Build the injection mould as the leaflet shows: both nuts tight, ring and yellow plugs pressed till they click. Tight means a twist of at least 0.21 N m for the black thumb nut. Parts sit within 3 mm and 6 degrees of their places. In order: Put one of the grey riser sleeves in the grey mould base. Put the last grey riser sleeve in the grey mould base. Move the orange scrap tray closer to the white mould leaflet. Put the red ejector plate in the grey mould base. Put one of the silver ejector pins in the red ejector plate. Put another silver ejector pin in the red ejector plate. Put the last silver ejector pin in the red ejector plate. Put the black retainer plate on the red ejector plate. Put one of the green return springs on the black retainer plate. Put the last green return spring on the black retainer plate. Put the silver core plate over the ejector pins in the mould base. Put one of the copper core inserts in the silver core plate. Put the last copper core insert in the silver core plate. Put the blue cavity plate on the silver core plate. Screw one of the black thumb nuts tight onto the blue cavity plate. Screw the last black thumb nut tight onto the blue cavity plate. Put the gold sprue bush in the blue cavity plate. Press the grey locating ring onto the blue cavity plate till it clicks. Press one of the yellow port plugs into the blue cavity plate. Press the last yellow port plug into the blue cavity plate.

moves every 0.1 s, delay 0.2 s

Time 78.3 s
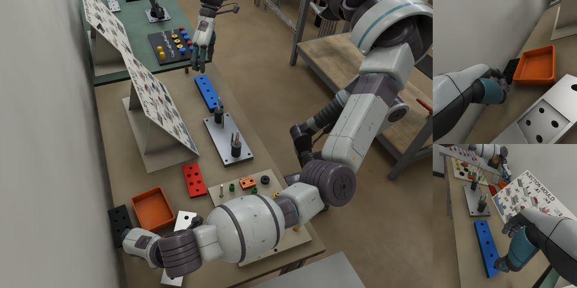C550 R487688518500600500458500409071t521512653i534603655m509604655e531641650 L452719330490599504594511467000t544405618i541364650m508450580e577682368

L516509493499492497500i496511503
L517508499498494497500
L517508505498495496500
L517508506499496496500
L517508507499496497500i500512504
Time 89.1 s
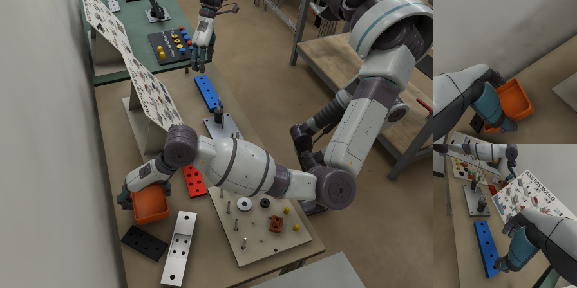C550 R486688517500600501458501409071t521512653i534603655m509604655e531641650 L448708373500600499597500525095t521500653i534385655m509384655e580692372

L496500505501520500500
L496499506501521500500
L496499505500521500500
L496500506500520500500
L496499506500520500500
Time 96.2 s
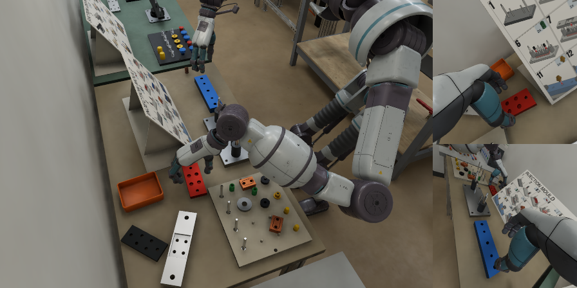C550 R487688517500600501458501409071t521512653i534603655m509604655e531641650 L481712396501600500596500529071t522488654i534397655m509397655e606700366

L500512500i500505500m500505500
L500504500t500497500i500505500m500505500
Lt500497500i500505500m500505500
Lt500496500i500505500m500505500
Lt500496500i500500499m500500499
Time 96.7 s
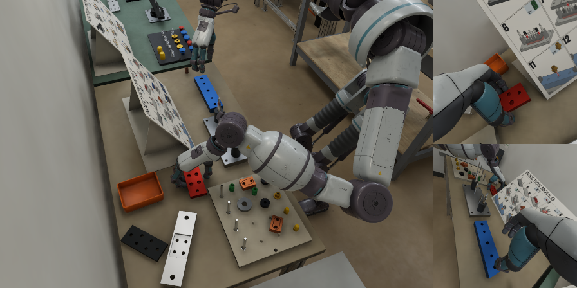C550 R487688517500600501458501409071t521512653i534603655m509604655e531641650 L481718397501600499596500529059t522484654i534404655m509404655e607702367

Lt500496500i500499500m500499500
Lt500495500
Lt500499499m500501500
Lt501486497i499507499m500507498
Lt502474494i499514497m500514496
Lt503464491i498518497m499517495
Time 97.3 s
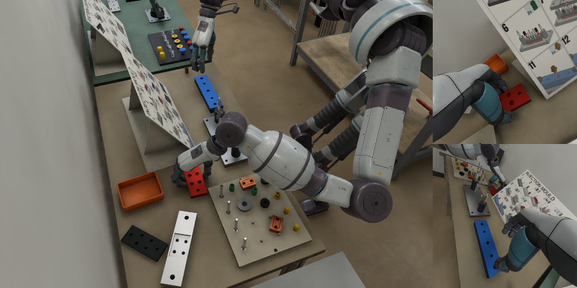C550 R487688517500600501458501409071t521512653i534603655m509604655e531641650 L481718397501600499596499529055t522480653i534404655m509405655e607702367

Lt502466492
Lt502465491i498519497m499518495
hold
hold
hold
hold
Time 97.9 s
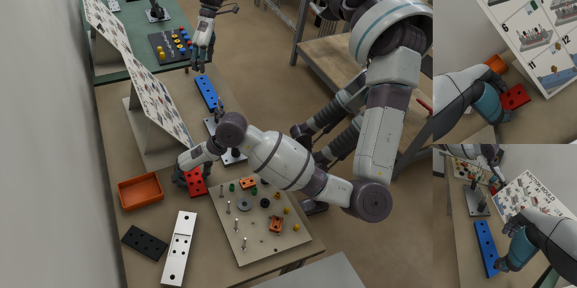C550 R486688517500600501458501409071t521512653i534603655m509604655e531641650 L481718397501600499596500529050t522477653i533407655m509407654e607702367

hold
L500493500
L500485500
L500480500
L500480500
L500487500
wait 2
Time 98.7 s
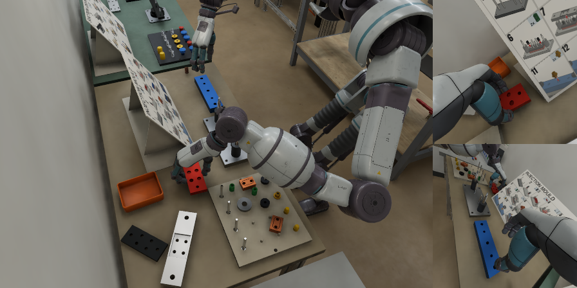C550 R486688517500600501458501409071t521512653i534603655m509604655e531641650 L481711397501600499596500529050t522477653i533407655m509407654e605700367

hold
hold
L501485500
L501470500
L501454501
L502448503
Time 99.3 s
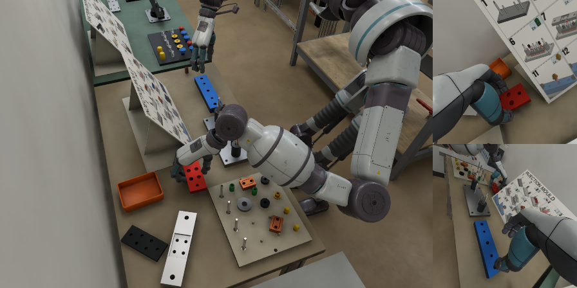C550 R486688517500600501458501409071t521512653i534603655m509604655e531641650 L481707397501600499596500529050t522477653i533407655m509407654e603698366

L503442507
L507444512
L514459524501499499500
L522475537e490487496
L528490546501499500500e497485492
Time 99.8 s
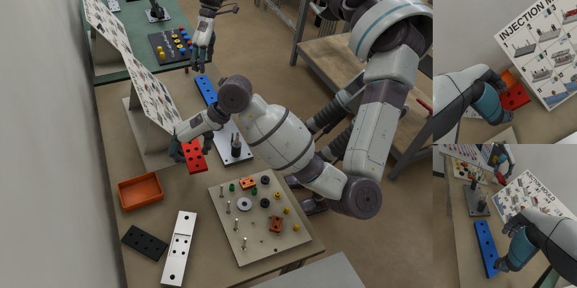C550 R486688517500600501458501409071t521512653i534603655m509604655e531641650 L483681400500600499596500529050t522477653i533407655m509407654e592690365

L530495549501499500500e501477486
L531499551502499500500e499472485
L530499551e495465485
L531500551502499499500e490466488
L529502549502498499500e485469493
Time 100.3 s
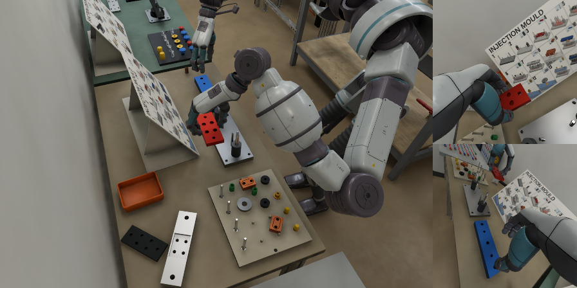C550 R486688517500600501458501409071t521512653i534603655m509604655e531641650 L497677423500600501595500531050t521477653i533407655m509407654e591679359

L524515539e490487499
L517529528e498506503
L510535515
L504531507
L501523502
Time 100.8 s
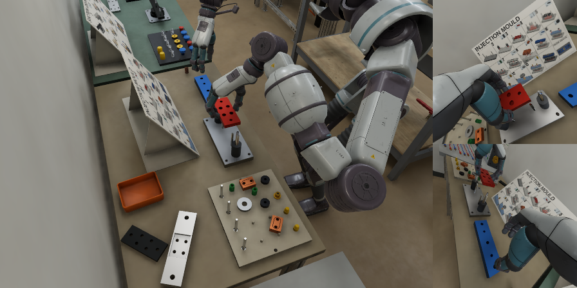C550 R487688518500600501458501409071t521512653i534603655m509604655e531641650 L508685442500600502594499533050t521477653i533407655m509407654e588675358

L501515501
L500507500
hold
hold
hold
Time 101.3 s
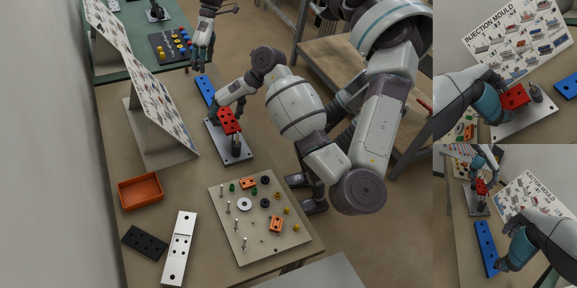C550 R486688517500600501458500409071t521512653i534603655m509604655e531641650 L509694443500600502594499533050t521477653i533407655m509407654e591678358

hold
L501503500500499500500
L502507499499498500500
L501511499
L500512499
L500517500
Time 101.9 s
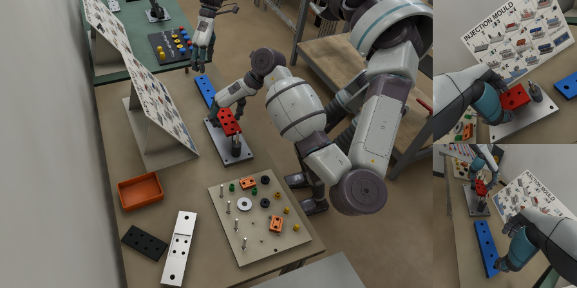C550 R486688517500600501458501409071t521512653i534603655m509604655e531641650 L509696443500600502594499535050t521477653i533407655m509407654e592679358

L501523500
L500528500e512507499
L500529500e511506499
L500522500
L501515500
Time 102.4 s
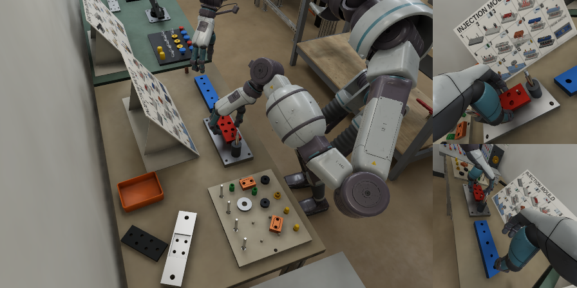C550 R486688517500600501458500409071t521512653i534603655m509604655e531641650 L509707443501600501594499535050t521477653i533407655m509407654e596682358

L500505500
hold
hold
L500501500t501473494i500514497m500513497
Lt500491499i500505499m500505499
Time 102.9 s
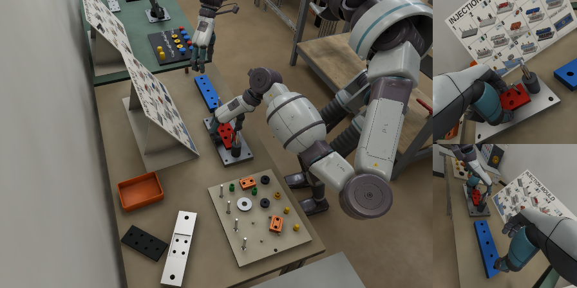C550 R486688517500600501458501409071t521512653i534603655m509604655e531641650 L509712443500600502594499535050t521477653i533407655m509407654e598683358

L500501500t500501500i500499500m499500500
Lm499500500
Li499499500m500499500
Lt501500500i500499500
Lt500502500i500497500m500497500
Lt500507500i500493500m500493500
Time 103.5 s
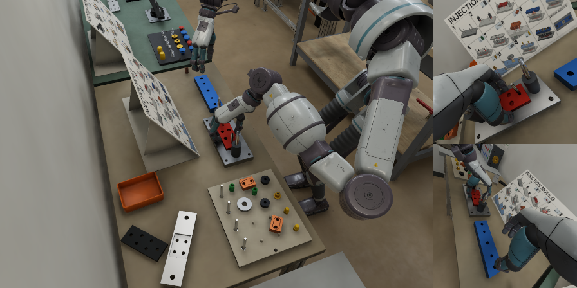C550 R486688517500600501458501409071t521512653i534603655m509604655e531641650 L509713443500600502594499535055t521480653i533405655m509405655e598684358

Lt500508500i500493500m500491500
L500495500t500505500i500496500m500495500
L500486500t500501500m500499500
L500483500t500499500
L500489500
hold
